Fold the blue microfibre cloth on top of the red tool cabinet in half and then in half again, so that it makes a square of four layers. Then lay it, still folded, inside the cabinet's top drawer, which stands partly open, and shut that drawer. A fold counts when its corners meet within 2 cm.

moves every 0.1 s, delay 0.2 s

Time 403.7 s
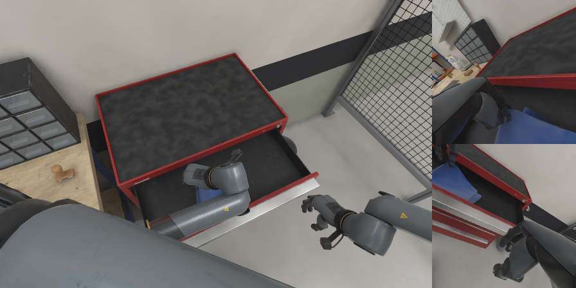C558 R576684296495600495483504598036t517520624i526572625m506573625r485573621e624571229 L483681325495599512595508471000t516464624i524447626m506447625r487452621e439625259

R499476515502501507500t500501500i500500499m500499500 L504474490499506501500e502500485
R498478518502501507500i500501500 L504475491499506501500e501500489
R498479520501502506500 L505475492500506501500e505501486
R496480521501501507500 L506475493500506501500e509501483
R494482522501500508500 L507475497500507501500e508500488
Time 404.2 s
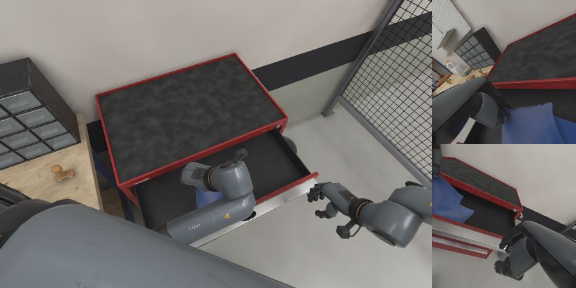C558 R575670302483598499485498599028t517525624i525568624m506569624r485571621e626561229 L485668319496599509592508462000t516464624i524447626m506447625r487452621e438625253

R492484522500500510500 L509477502501509501500e506500497
R490488524498499512500 L512478506502510501500e504501503
R490492525496498512500 L512480509502510501500e504501509
R490494524495498511500 L511481510502509501500e503501511
R490495520496498511500e477491535 L510483508502508501500e502500510
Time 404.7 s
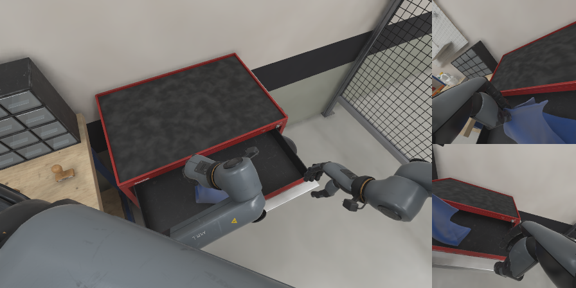C558 R570660314465594499486496599030t517524624i526570625m506570624r485571621e621546250 L489654319495599512585510449000t517464624i524447626m506447625r487452621e441625249

R491496516497498510500e484499522 L510485506502508501500e502500509
R493496513497498508500e488503516 L509486504502507501500
R494497511498498507500 L508489503502505501500
R494497510498499506500 L506492504501504501500
R496499506 L502496503500503500500
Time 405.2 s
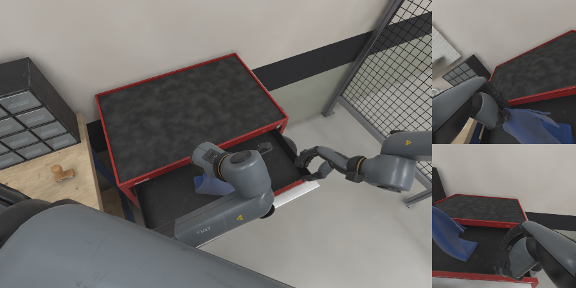C558 R565657324448585491482500598030t517524624i526570625m506570624r485571621e610541268 L495645323495599516576514437000t517464624i524447626m506447625r487452621e443625254

L500498501
hold
hold
hold
hold
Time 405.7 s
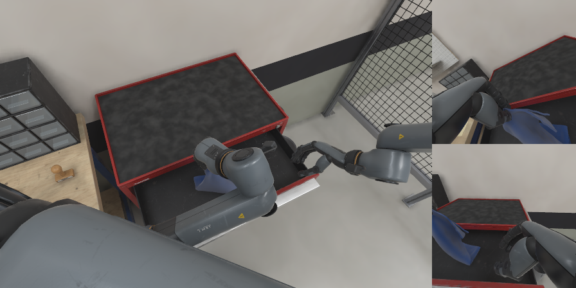C558 R563656326444582489481501598030t517524624i526570625m506570624r485571621e608542271 L497643324495599517573515434000t517464624i524447626m506447625r487452621e443625255

hold
hold
hold
hold
hold
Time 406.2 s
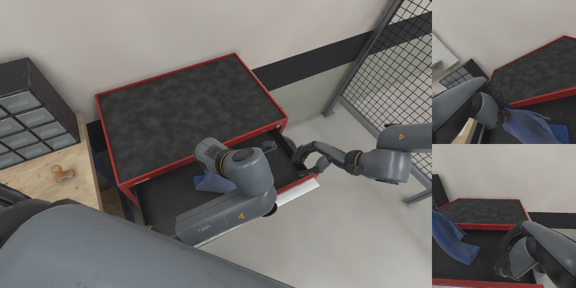C558 R563656326444582489481501598030t517524624i526570625m506570624r485571621e608542271 L497643324496598517573515434000t517464624i524447626m506447625r487452621e443625255

L500500500
hold
hold
hold
hold
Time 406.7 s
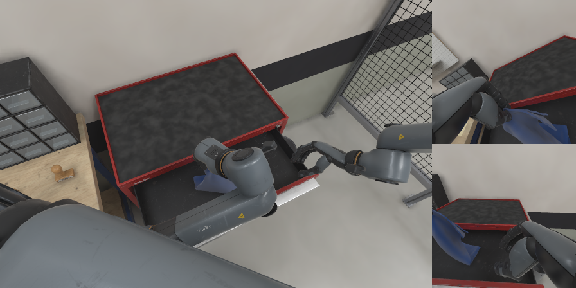C558 R563656326444582489481501598030t517524624i526570625m506570624r485571621e608542271 L497643324496598517573515434000t517464624i524447626m506447625r487452621e443625255

hold
hold
hold
hold
hold
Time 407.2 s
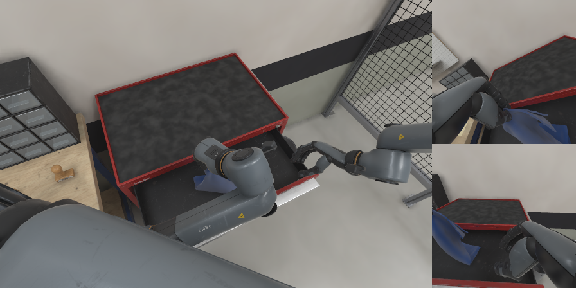C558 R563656326444582489481501598030t517524624i526570625m506570624r485571621e608542271 L497643324496598517573515434000t517464624i524447626m506447625r487452621e443625255

hold
hold
hold
hold
hold
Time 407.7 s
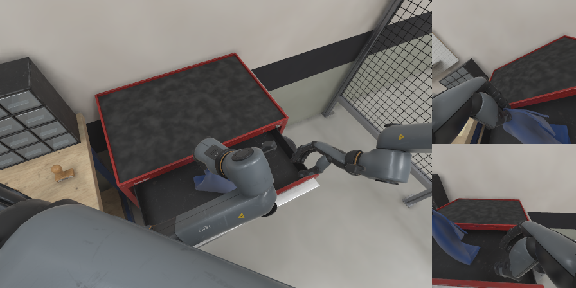C558 R563656326444582489481501598030t517524624i526570625m506570624r485571621e608542271 L497643324496598517573515434000t517464624i524447626m506447625r487452621e443625255

hold
hold
hold
hold
hold
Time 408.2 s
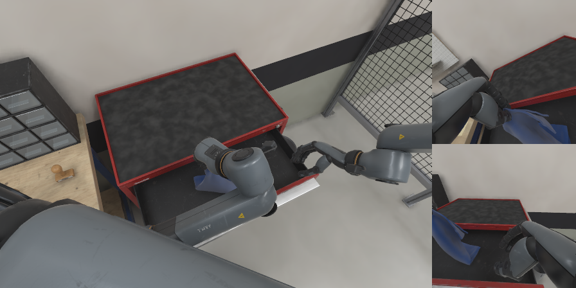C558 R563656326444582489481501598030t517524624i526570625m506570624r485571621e608542271 L497643324496598517573515434000t517464624i524447626m506447625r487452621e443625255

hold
hold
hold
hold
hold
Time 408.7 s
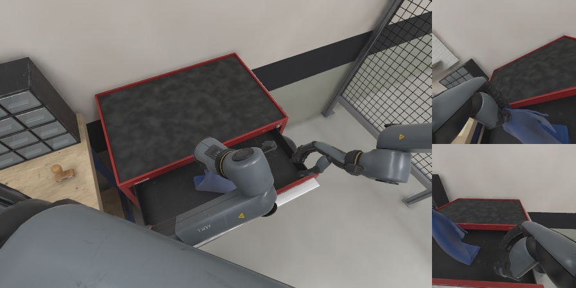C558 R563656326444582489481501598030t517524624i526570625m506570624r485571621e608542271 L497643324496598517573515434000t517464624i524447626m506447625r487452621e443625255

hold
hold
hold
hold
hold
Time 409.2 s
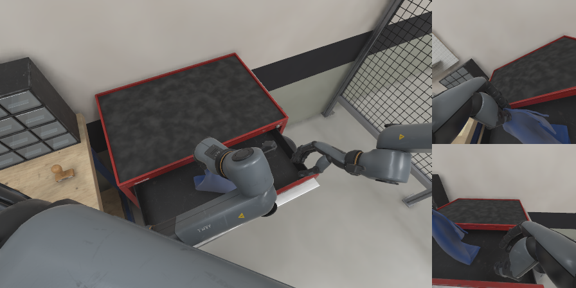C558 R563656326444582489481501598030t517524624i526570625m506570624r485571621e608542271 L497643324496598517573515434000t517464624i524447626m506447625r487452621e443625255

hold
hold
hold
hold
hold
hold
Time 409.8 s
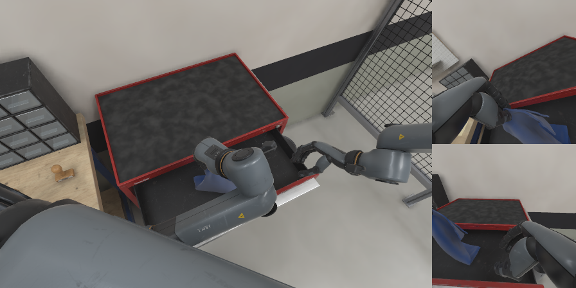C558 R563656326444582489481501598030t517524624i526570625m506570624r485571621e608542271 L497643324496598517573515434000t517464624i524447626m506447625r487452621e443625255

hold
hold
hold
hold
hold
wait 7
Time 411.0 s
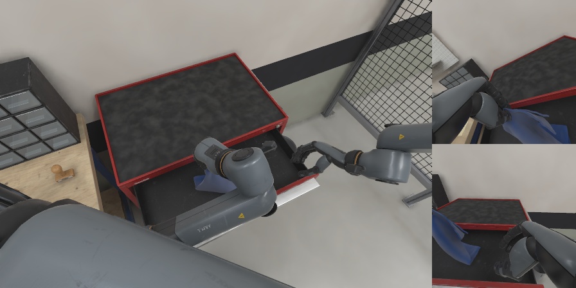C558 R563656326444582489481501598030t517524624i526570625m506570624r485571621e608542271 L497643324496598517573515434000t517464624i524447626m506447625r487452621e443625255

hold
hold
hold
hold
hold
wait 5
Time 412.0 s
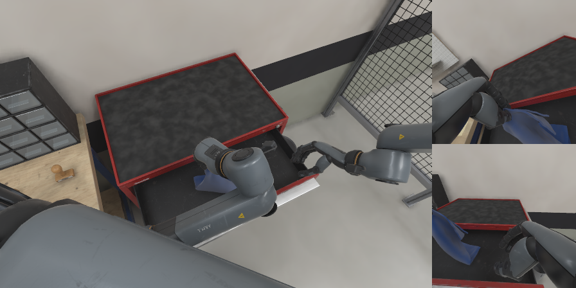C558 R563656326444582489481501598030t517524624i526570625m506570624r485571621e608542271 L497643324496598517573515434000t517464624i524447626m506447625r487452621e443625255

hold
hold
hold
hold
hold
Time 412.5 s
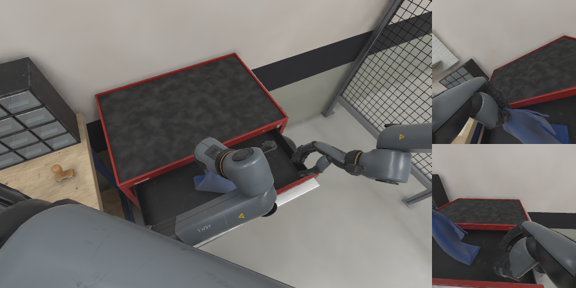C558 R563656326444582489481501598030t517524624i526570625m506570624r485571621e608542271 L497643324496598517573515434000t517464624i524447626m506447625r487452621e443625255

hold
hold
hold
hold
hold
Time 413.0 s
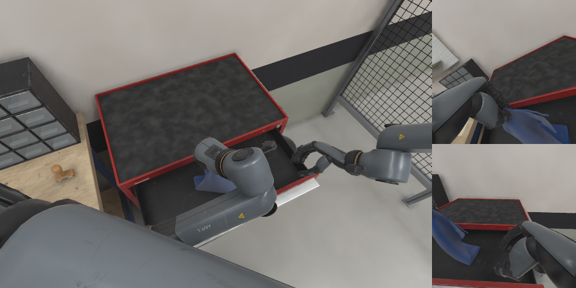C558 R563656326444582489481501598030t517524624i526570625m506570624r485571621e608542271 L497643324496598517573515434000t517464624i524447626m506447625r487452621e443625255

hold
hold
hold
hold
hold
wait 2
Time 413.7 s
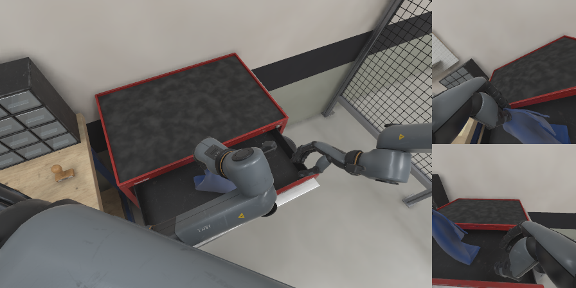C558 R563656326444582489481501598030t517524624i526570625m506570624r485571621e608542271 L497643324496598517573515434000t517464624i524447626m506447625r487452621e443625255

hold
hold
hold
hold
hold
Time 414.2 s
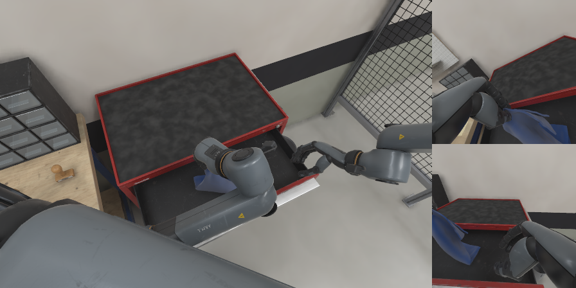C558 R563656326444582489481501598030t517524624i526570625m506570624r485571621e608542271 L497643324496598517573515434000t517464624i524447626m506447625r487452621e443625255

hold
hold
hold
hold
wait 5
R491497503500500504500t500496500i500504500m500504500r500504500
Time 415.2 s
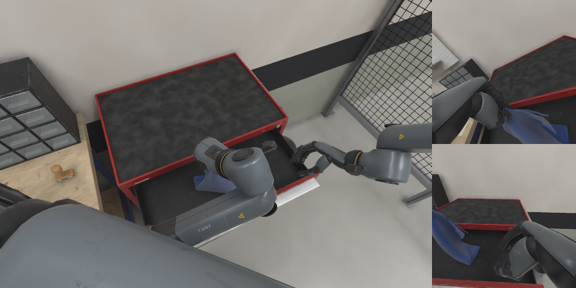C558 R563656326444582489481501598030t517524624i526570625m506570624r485571621e608542271 L497643324496598517573515434000t517464624i524447626m506447625r487452621e443625255

R482495505499500508500t500491500i501510500m500510500r499509500
R478494506498500509500t500491500m500510500r499509500
R475494507498500510500
R474494507498500511500
R474493507498500512500
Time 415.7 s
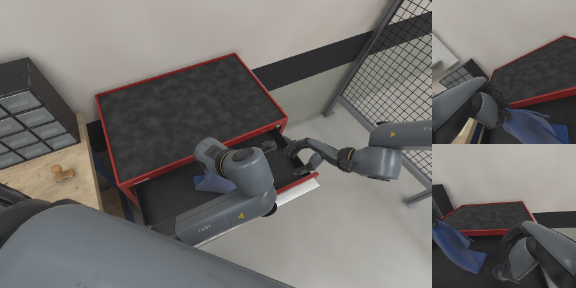C558 R555654328435575487481500598047t517516624i526579625m506579625r485579621e606543273 L497643324495598517573515434000t517464624i524447626m506447625r487452621e443625255

R475493507498500511500
R475493507498500511500
R474493507499500511500
R474493507499501511500
R474495506498501511500
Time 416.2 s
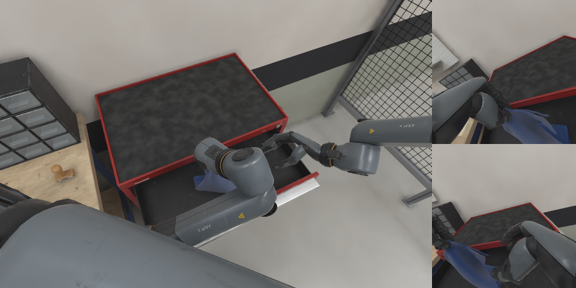C558 R541650332421559484481500598050t517514624i527580625m506580625r484580621e603549276 L497643324495598517573515434000t517464624i524447626m506447625r487452621e443625255

R474496506498500511500
R473501503499500508500
R474506499
R475509497
R477511495500500500500
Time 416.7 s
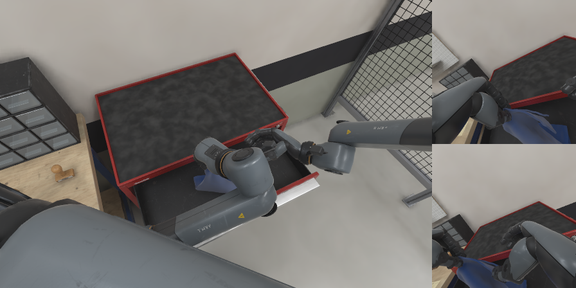C558 R526648335412544483481500598050t517514624i527580625m506580625r484580621e599557279 L497643324496598517573515434000t517464624i524447626m506447625r487452621e443625255

R481509496
R486507497
R492504499
hold
hold
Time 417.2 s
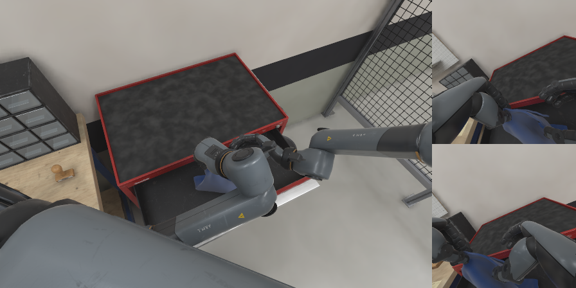C558 R516653333412544483481500598050t517514624i527580625m506580625r484580621e595563280 L497643324496598517573515434000t517464624i524447626m506447625r487452621e443625255

hold
hold
hold
hold
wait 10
R494503499t500503500i500498500m500498500r500498500
